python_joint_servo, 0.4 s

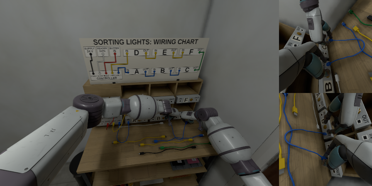R joints 39 35 -11 90 43 -63 -48, 799 -402 65, 35 -32 -88, 68 74 0, 1, tips 22 43 153, 24 73 154, 9 56 79. L joints 95 5 -104 71 48 -37 14, 815 -249 93, 46 14 -88, -36 93 -4, 15, tips 21 -33 153, 23 -83 155, 9 -54 93. Torso joints 540. Base. Head 0 29. Camera 156 0 695, 88 0 -48, 0 -100 0
right.servo_j([0.678, 0.604, -0.199, 1.563, 0.744, -1.101, -0.836])
right.gripper.move(0.001)
right.move_thumb(0.022, 0.043, 0.153)
right.move_index(0.024, 0.073, 0.154)
right.move_middle(0.009, 0.056, 0.079)
left.servo_j([1.658, 0.080, -1.822, 1.248, 0.836, -0.640, 0.253])
left.gripper.move(0.015)
left.move_thumb(0.021, -0.033, 0.153)
left.move_index(0.023, -0.083, 0.155)
left.move_middle(0.009, -0.054, 0.093)
torso.move(0.540)
base.move(0.000, 0.000, 0.000)
head.move(-0.001, 0.501)

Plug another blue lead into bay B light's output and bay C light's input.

right.servo_j([0.715, 0.630, -0.214, 1.500, 0.973, -1.119, -1.108])
right.gripper.move(0.000)
right.move_thumb(0.026, 0.068, 0.144)
right.move_index(0.028, 0.049, 0.145)
right.move_middle(0.008, 0.056, 0.079)
left.servo_j([1.660, 0.092, -1.803, 1.301, 0.771, -0.753, 0.370])
left.move_index(0.022, -0.083, 0.155)
left.move_middle(0.008, -0.054, 0.093)
torso.move(0.539)
